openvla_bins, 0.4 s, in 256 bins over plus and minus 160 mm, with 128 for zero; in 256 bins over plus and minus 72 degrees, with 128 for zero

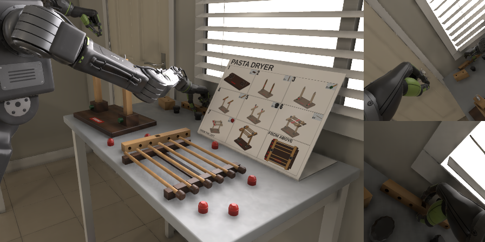R 79 -62 1324, 23 84 49, 75 -47 46, 38, tips 15 20 124, 24 74 126, 6 72 125, -10 40 66, -21 39 60. L -362 -380 1295, 36 79 50, -79 54 -29, 0, tips 16 -44 124, 21 -52 126, 6 -45 63, -10 -43 56, -22 -42 51. Base. Camera 401, 0 -95 -33

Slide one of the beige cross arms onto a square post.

130 132 131 128 128 128 106 128 128 128 128 128 128 129 129 128 128 128 128 128 128 128 129 128 128 128 128 128 0 128 128 128 128 128 128 128 128 128 128 128 128 128 128 128 128 128 128
